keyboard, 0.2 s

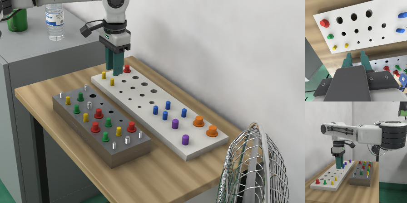R -80 658 1216, 0 100 -1, 59 -1 -81, 29. Base. Camera 1560, 3 54 84, 100 -5 0

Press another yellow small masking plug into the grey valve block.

> a4 f20 w22
